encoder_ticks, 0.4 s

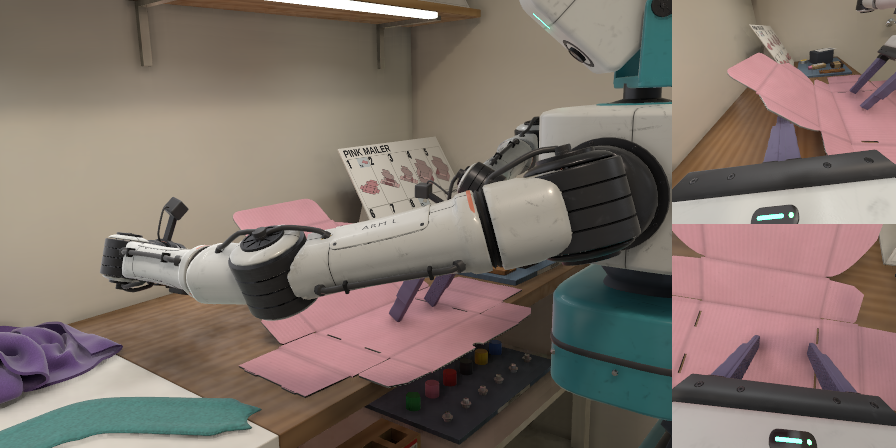R joints 92 20 -99 122 57 -91 107, 436 -40 19, 52 -2 -85, -4 -100 0, 89. L joints 73 31 -66 34 141 -80 -90, 652 159 93, 15 -93 -32, -99 -16 0, 0. Torso joints 310. Base. Camera -168 806 380, 67 -72 -20, -74 -67 -4
3093,2277,926,3441,2698,1013,3260,89,2879,2400,1300,2436,3650,1143,1019,0,310,0,0,2048

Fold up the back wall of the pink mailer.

3082,2280,916,3433,2693,1030,3251,89,2879,2381,1327,2392,3675,1064,986,0,309,0,0,2048
